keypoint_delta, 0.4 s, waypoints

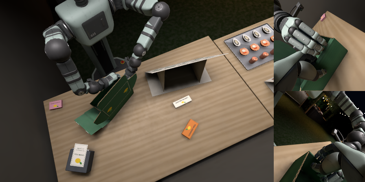R -194 860 413, 17 96 20, 65 -26 71, 15, tips 13 25 104, 18 53 105, 3 53 105, -10 54 102. L -135 897 391, 0 100 -5, 73 4 69, 4, tips 14 -33 104, 18 -50 105, 3 -48 104, -9 -47 102. Base. Camera 1732, -6 93 36, 100 6 0

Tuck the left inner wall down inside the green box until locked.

R499509500501501499501501499t500500500i500501500m500500500r500500500 L500501500497499496503499503t500482492i499509496m501507497r499502499
